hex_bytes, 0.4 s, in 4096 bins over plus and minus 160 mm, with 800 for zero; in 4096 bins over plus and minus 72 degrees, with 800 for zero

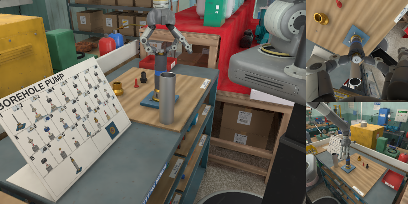R 34 296 1013, 2 100 1, 99 -2 13, 38, tips 0 -32 157, 30 117 163, 0 29 160, -30 115 164. Base. Camera 546, 0 47 88, 100 0 0

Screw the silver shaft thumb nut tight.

8137FF803801821315BF48008008008008227E98008008008008327D5800800800
